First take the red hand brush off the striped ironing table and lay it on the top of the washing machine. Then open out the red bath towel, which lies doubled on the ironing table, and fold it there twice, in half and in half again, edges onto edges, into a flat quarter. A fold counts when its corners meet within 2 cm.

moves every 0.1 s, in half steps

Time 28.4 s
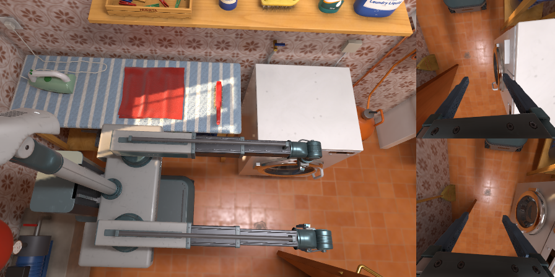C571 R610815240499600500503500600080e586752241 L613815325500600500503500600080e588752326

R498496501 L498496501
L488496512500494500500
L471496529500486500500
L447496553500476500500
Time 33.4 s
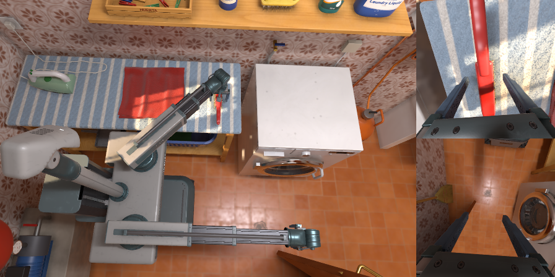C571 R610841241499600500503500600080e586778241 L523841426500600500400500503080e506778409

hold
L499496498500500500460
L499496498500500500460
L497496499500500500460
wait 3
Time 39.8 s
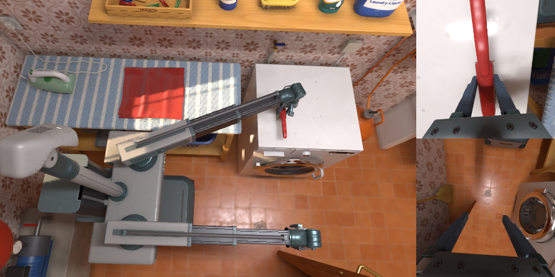C571 R610838241499600500503500600080e586775241 L614838405500600500400500503036e591775397

L499496498
hold
L497496499
hold
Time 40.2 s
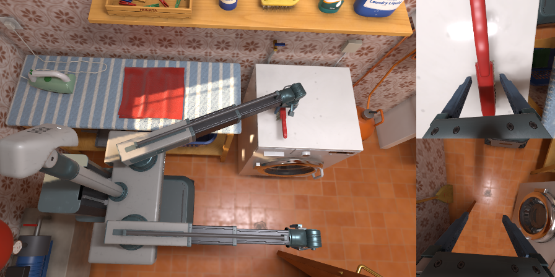C571 R610838241499600500503500600080e586775241 L614838405500600500400500503066e591775397

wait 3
R496496506500498500488 L498496501513500499500
R493496514500494500500 L499492503528500498503
R490496522500490500500 L498482505544500499500
R488496527501490502500 L498468510557500500500
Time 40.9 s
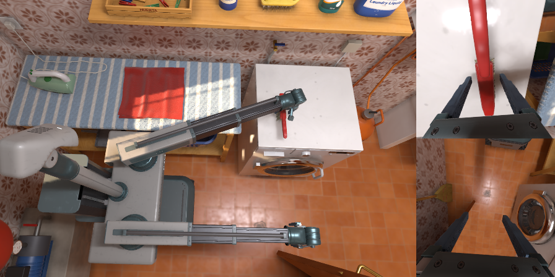C571 R609838243499600500499500600080e585775244 L614837406500598518400500503069e590775388

R487496533501488502500 L498452510564500499500
R483496539501484502500 L498438510564500499500
R476496553501480502500 L495424513563500497500
R469496567502474504500 L488418517559500499500
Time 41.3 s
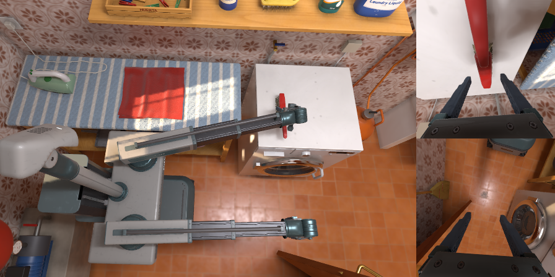C571 R606838252497600500488500599068e583775251 L614826408502580559400500503069e589775367

R454496590501462506500 L466440522538500502500
R439496606502454508500 L442470531516502506500
R431494612503450507500 L412496543501502511500
R428494606505450506500 L389508547492502515500
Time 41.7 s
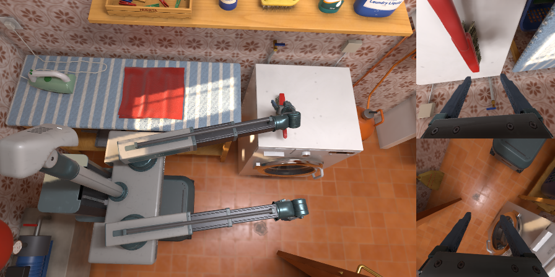C571 R597838270493600500462498593068e575775269 L606819414500569572400497504069e579775365

R429494599505452506500 L378514550486502517500
R429494595506454508500 L374516547484502518500
R432494591506456508500 L374518543482502519500
R434494590506456508500 L371518540482502519500
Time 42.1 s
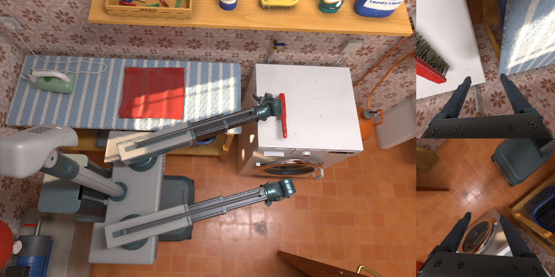C571 R580838294487599500430491571068e564775287 L577823425491576564402483507069e559775378

R434494586508456507500 L371518536480504518500
R435494583508456507500 L371518531480504518500
R435494583508456507500 L369516526477504517500
R434494581510456507500 L369516521475506518500
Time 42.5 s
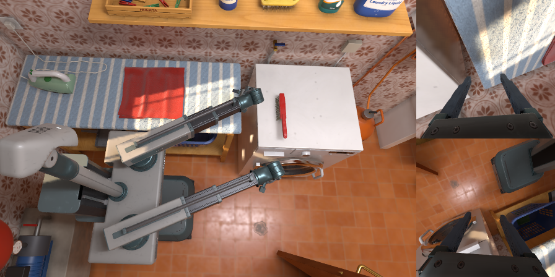C571 R567837312482598500412484544068e555775302 L550828433482583552405472513069e539775389

R434492581510456507500 L367514518474506519500
R435492579510456507500 L368512515473506517500
R437494578512456508500 L366512511472508515500
R436494576512458508500 L366510510472508515500
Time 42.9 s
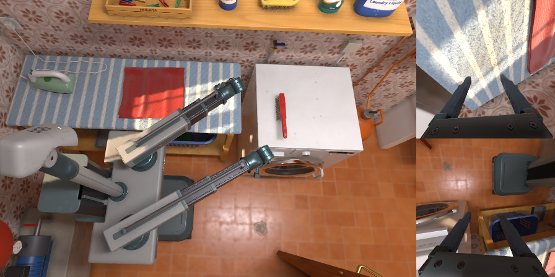C571 R553836330477597500403477512068e546775317 L522831437474589536410464525069e518775399

R435492574512458508500 L366506505472508515500
R433492575511458506500 L365502503471508513500
R433492575511458506500 L366500501471508513500
R430492577514456507500 L367498498470510512500
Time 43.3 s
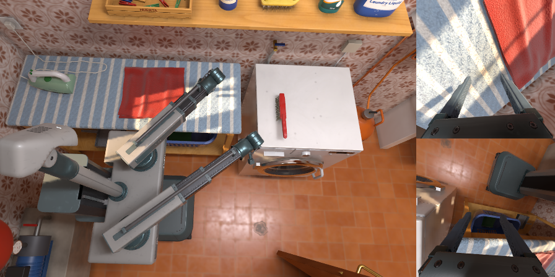C571 R540835346472596500406473479068e537775331 L494833438466592519416462539069e498775408

R427492576515456508500 L365498494472510511500
R423492576515458508500 L365496490473508508500
R421492576517458508500 L365494485473508508500
R415492577517456508500 L367492480474510506500
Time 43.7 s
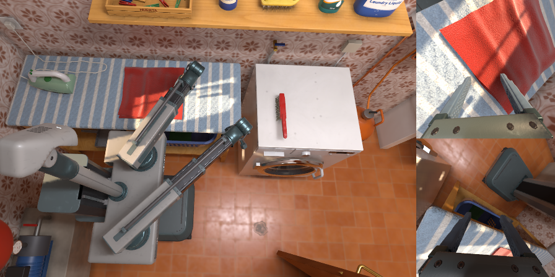C571 R524834363466594501420472448068e527775345 L465833437462592502421466552069e476775414

R412492576517456508500 L369492475475508503500
R408492578519458507500 L369492470477508502500
R404490578519458507500 L370492468478508499500
R401490577519458507500 L372492462479508499500
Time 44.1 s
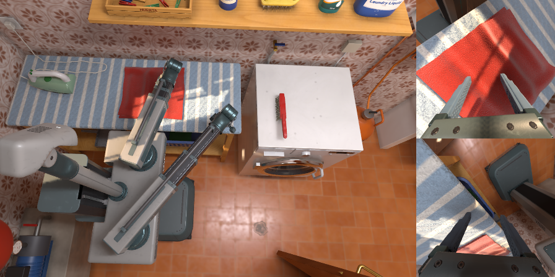C571 R505833380462592501442477422068e513775359 L437832431461591488425476562069e454775415

R399490578519458507500 L373492460479508499500
R397490577521458508500 L374490457480508496500
R396490575521458508500 L376492456480508496500
R396490575521460508500 L377490453482508495500
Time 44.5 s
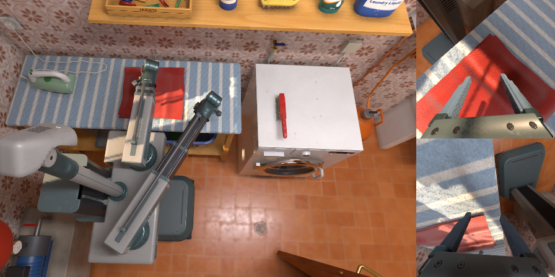C571 R483832396457590501471487405068e498775374 L411832422463590476428489569069e432775413

R408490567519464507500 L390490458484506494500
R422490556516470506500 L409490465487506495500
R442492542513478505500 L431492475490504498500
R459494530511486504500 L451492481493502499500
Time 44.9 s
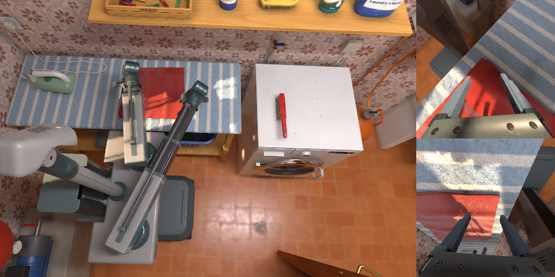C571 R467831408453588501492497400068e486775385 L392831416466589469431498572069e416775410

R480496514505492502500 L473494490
R493496503
hold
hold
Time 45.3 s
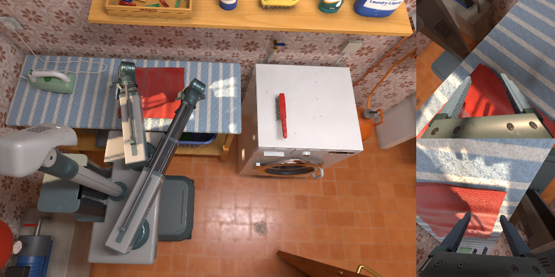C571 R463830411452588501497500400068e484775387 L388830414466588467431500572069e413775410

hold
L501496497
R503496497
hold
hold
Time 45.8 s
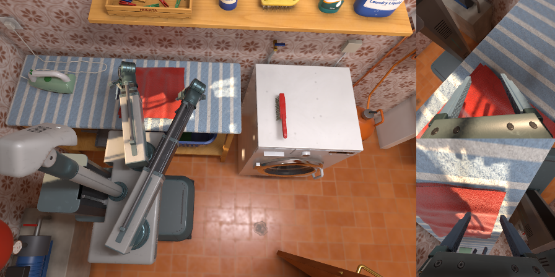C571 R464830411452588501497500400068e484775387 L388830414465588467431500573069e413775410

hold
R499502498 L501502497
R499514498e500518500 L501514497e500518500
R499532498e498532501 L499530498e500532500
R501546497e496542500 L499546498e499542498
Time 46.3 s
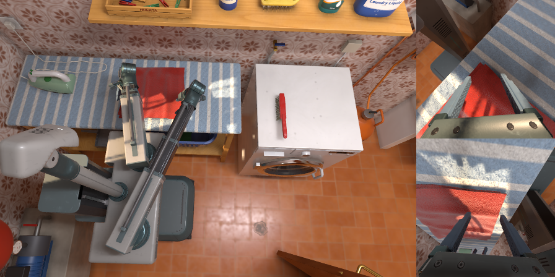C571 R463834411452588501497500400068e484778387 L388834414466588467431500573069e413778410

R501554497e494546501 L499554498e497546497
R499554498e494546501 L501554497e498546496
R499548498e498546501 L501548497e500546500
R501536497e507542501 L499536498e505542506
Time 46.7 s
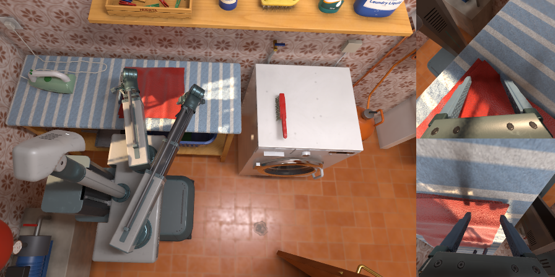C571 R463844411453588501497500400068e483789387 L388844414466589468431500572069e413789410

R502518499e507524501 Le505524506
Re503506501
L500496500500500500497
L500498500500500500496
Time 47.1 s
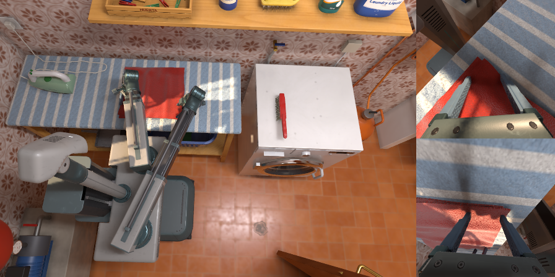C571 R463847411452588501497500400068e484792387 L388847414466588467431500573069e413792410

L499498498500500500509
hold
hold
hold
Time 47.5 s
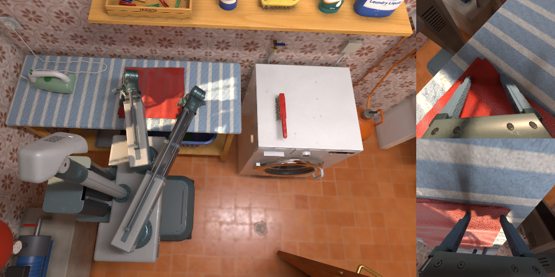C571 R464847411452588501497500400068e484792387 L388847414465588467431500573068e413792410

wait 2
R499498498502498499490 L501496497501498502490
R499498498502498499490 L501496497501498502490
R499498498500502500490 L502498499500502500490
R501496497498504501500 L502498499499506498500
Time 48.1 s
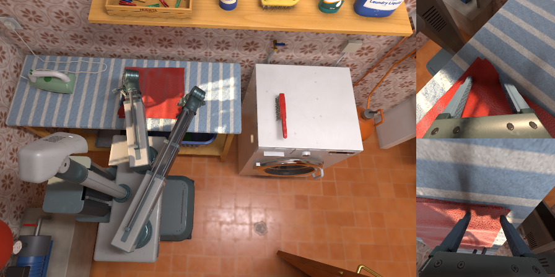C571 R463847411452588502498501400068e484792387 L388847414465588467431500572063e413792410

R501496497498500501490 L499498498500502500490
R501498497502496499490 L499498498503496501490
R499498498500500500490 L499498498500498500490
R499498498497504499490 L499496498499504498500
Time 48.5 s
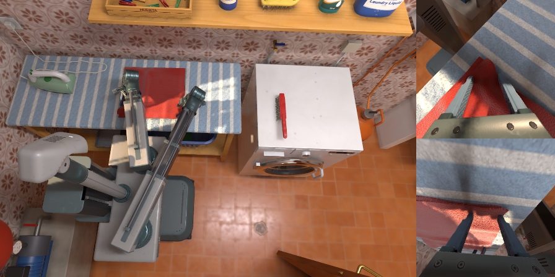C571 R464847411452588502497500400049e484792387 L388847414465588467431500573055e413792410

R500498500500500500490 L499498498500500500490
R499498498502496499490 L501498497503496501490
R501498497500500500490 L501498497500498500490
R501498497497504499490 L500496500499504498490
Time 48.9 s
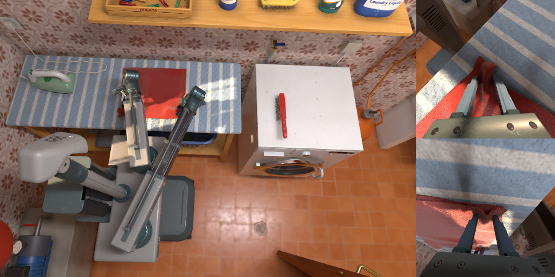C571 R463847411452588501498500400033e484792387 L388847414465588467431500572036e413792410

R501498497500500500490 L500496500500502500490
R499498498503496501490 L499498498503496501490
R499498498500498500490 L499498498501496502490
R499498498498502501490 L499498498500502500490
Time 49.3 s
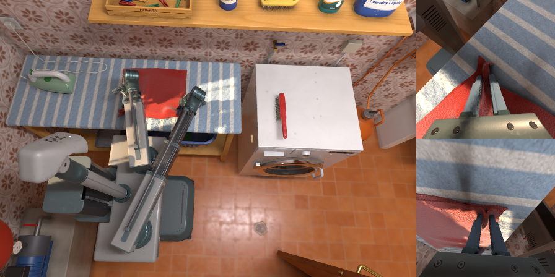C571 R464847411452588501498500400014e484792387 L388847414465588467431500572017e413792410

R499498498498502501493 L499496498500502500492
R501498497500500500494 L501498497500500500494
L501498497500500500495
hold
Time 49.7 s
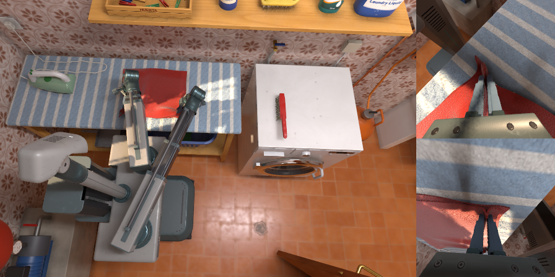C571 R464847411452588501497500400007e484792387 L388847414465588467431500573006e413792410

hold
hold
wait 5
R501496497 L499496498
R501492497 L499490498
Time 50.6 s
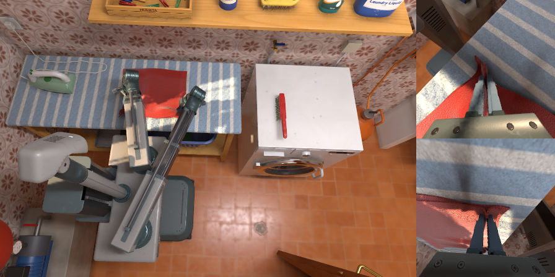C571 R464846411452587501497500400007e484792387 L388847414465588467431500573006e413792410

R501484497e498486501 L501484497e498486501
R499476498e498478501 L501476497e500478500
R499468498e498472501 L501468497e500472500
R499462498e498464501 L499462498e499464503
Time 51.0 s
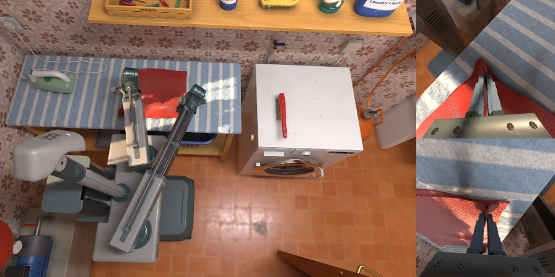C571 R464842411452588501497500400006e484787387 L388842414465588467431500573006e414787410

R501456497e500460500 L499456498e499460503
R501450497e503456501 L500450500e502456504
R501444497e504454500 L502444499e503454505
R499438498e507454501 L501438497e505454506
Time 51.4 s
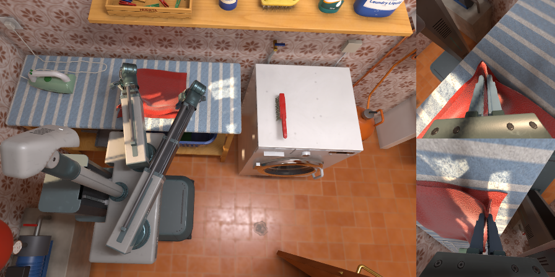C571 R464832411451587501497500400006e485778387 L388832414464587466431500573006e414778410

R499440498e505454502 L499440498e503454505
R499442498e503454501 L499442498e502454504
R499444498e501456502 L499444498e499456503
R501444497e501456502 L499442498e501456502
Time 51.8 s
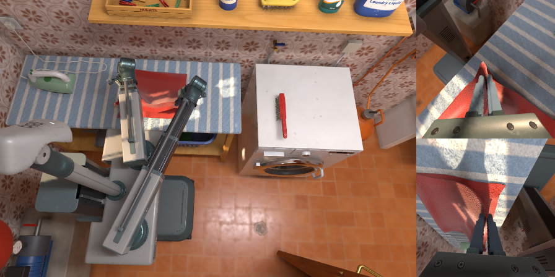C571 R463822411450587501497500400006e485768387 L388822414464587466431500573006e414768411

R501444497e501456502 L499444498e501456502
R501444497e501456502 L501444497e501456502
R499444498e501456502 L501444497e501456502
R499444498e501456502 L499444498e501456502
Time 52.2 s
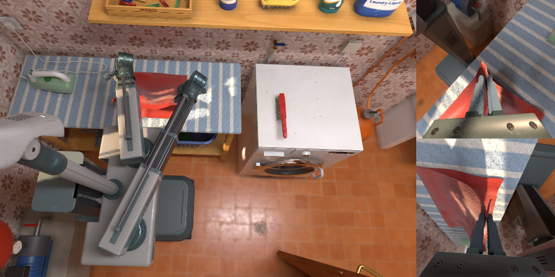C571 R464812411450587501497500400006e485758387 L388812414464587466431500573006e414758411

R499444498e501454502 L499444498e499454503
R499442498e501454502 L499442498e502454504
R501442497e503456501 L501442497e502456504
R501442497e503454501 L501442497e502454504
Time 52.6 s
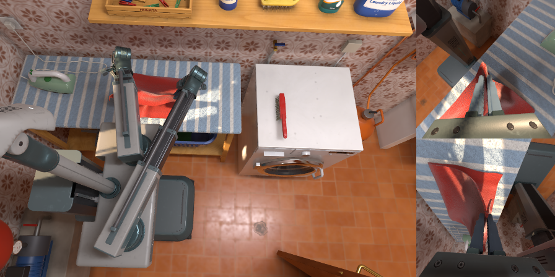C571 R464802411450587501497500400006e485748387 L388802414464587466431500573006e414748411

R501444497e501454502 L499444498e499454503
R499444498e499456503 L499444498e499456503
R499444498e501456502 L499444498e501456502
R499444498e501456502 L501444497e502456504
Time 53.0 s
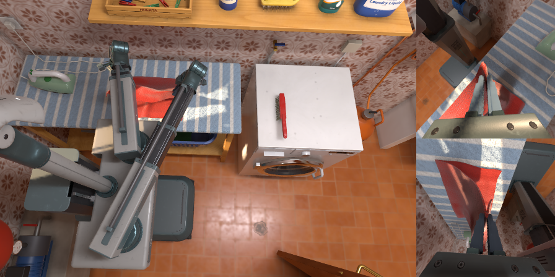C571 R463792411450587501497500400006e485738387 L388792414464587466431500573006e414738411

R501444497e501456502 L501444497e502456504
R501444497e501456502 L501444497e502456504
R501444497e501456502 L499444498e499456503
R499442498e501456502 L499442498e500456504
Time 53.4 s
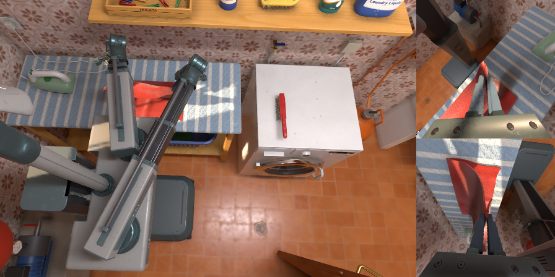C571 R464782411450587501497500400006e485728387 L388782414464587466431500573006e414728411

R499444498e501456502 L499444498e499456503
R501444497e501456502 L501444497e501456502
R501444497e501456502 L501444497e501456502
R501442497e501456502 L499442498e502456504
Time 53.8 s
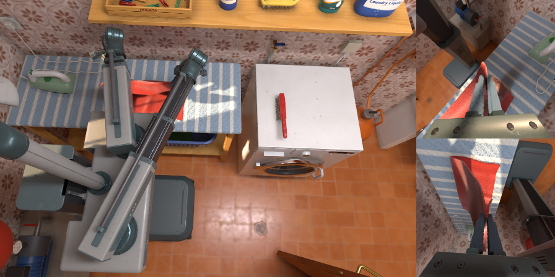C571 R464772411450587501497500400006e485718387 L388772414464587466431500573006e414718411

R499444498e501456502 L499444498e500456504
R499444498e499454503 L499444498e499454503
R499444498e501456502 L501444497e501456502
R501444497e501456502 L501444497e501456502
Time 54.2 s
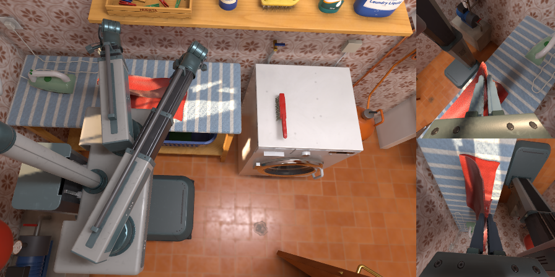C571 R463762411450587501497500400006e485708387 L388762414464587466431500573006e414708411

R501448497e498454501 L501448497e498454501
R501456497e494456501 L499456498e495456498
R499464498e495464503 L499464498e497464497
R499476498e498478501 L499476498e498478501
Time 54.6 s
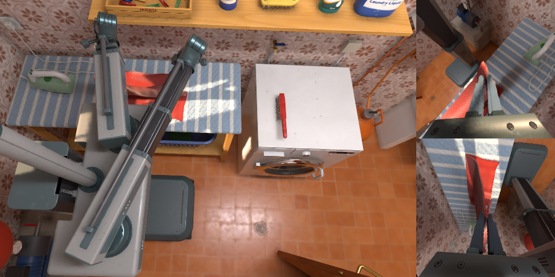C571 R463754411452588501497500400006e484699387 L388754414465588467431500573006e413699410

R501486497e501488502 L501484497e500488500
R501492497
hold
hold
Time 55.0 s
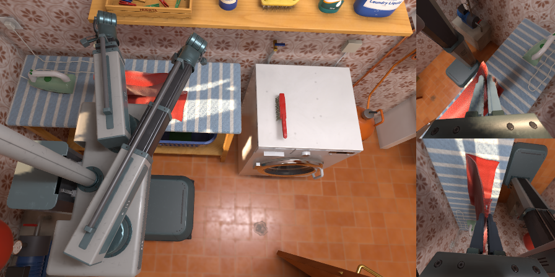C571 R463753411452588501497500400006e484698387 L388753414465588467431500573006e414698410

hold
hold
hold
hold
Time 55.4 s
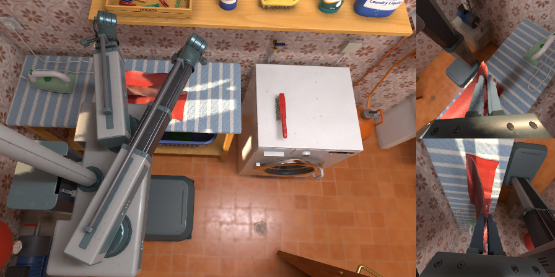C571 R464753411452588501497500400006e484698387 L388753414465588467431500573006e414698410

hold
hold
hold
hold
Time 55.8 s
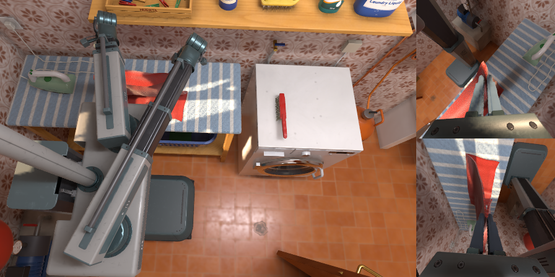C571 R464753411452588501497500400006e484698387 L388753414465588467431500573006e414698410

hold
hold
hold
hold
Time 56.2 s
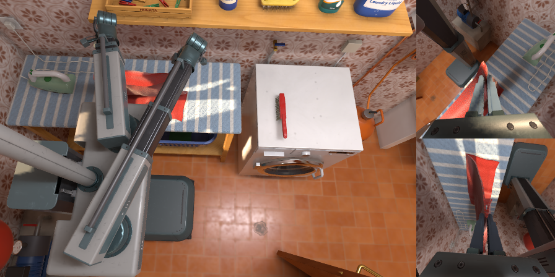C571 R464753411452588501497500400006e484698387 L388753414465588467431500573006e414698410

hold
hold
hold
R523500492505506496500 L524506504502502486500
R551504485509512491500 L552518511504506470500
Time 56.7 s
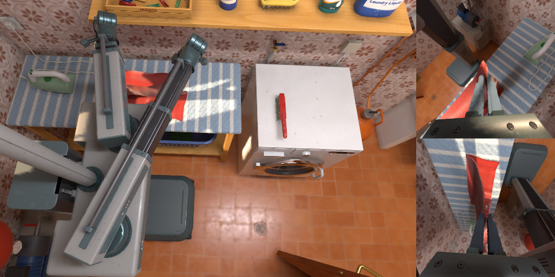C571 R465753411453588503496501400006e485697385 L390754415468589467432502573006e413697410

R580506478515520489500 L581524518507510453500
R602506473519526484500 L606524524512512439500
R613502467523528483500 L618512527514512434500
R610496466525530482500 L621496528515514433500
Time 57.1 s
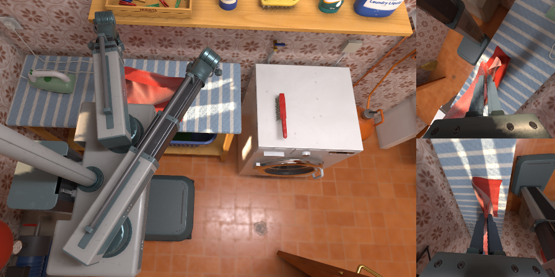C571 R485755405464591522480515403006e495698370 L410758419503597474443522579006e413698411

R608492461526534481500 L625482526518518434500
R606488453526536481500 L630468523520520433500
R597482444526538481500 L634456517522522437500
R590474438528542480500 L635446515523524441490
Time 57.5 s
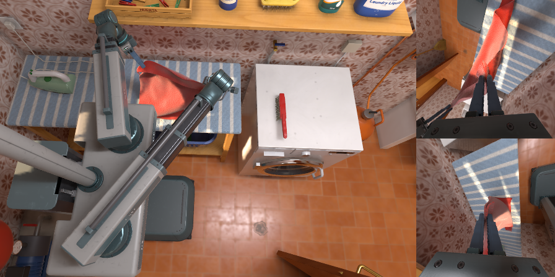C571 R505753398482589543462534414006e502698347 L433754424539590482465532588006e414698410

R581464432531544481500 L635440510525524444500
R575456428533542480500 L634436508525526449500
R568448424535542481500 L632434505527526450500
R564442424536542483500 L630434504529524453500
